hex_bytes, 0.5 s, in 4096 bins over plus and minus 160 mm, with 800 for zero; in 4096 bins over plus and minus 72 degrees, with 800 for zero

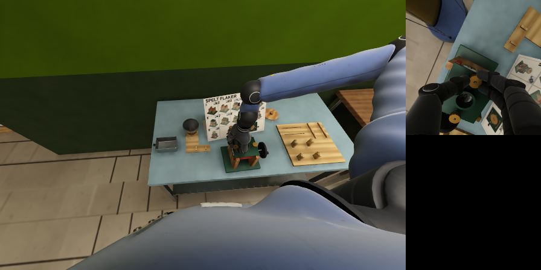R 181 731 394, 0 100 0, -51 0 86, 13, tips 0 -18 175, 15 16 177, -15 20 178. Base. Camera 896, 0 84 54, 100 0 0

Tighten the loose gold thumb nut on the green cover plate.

7FF7FE7FE807802834FFF800800800800800800800800800800800800
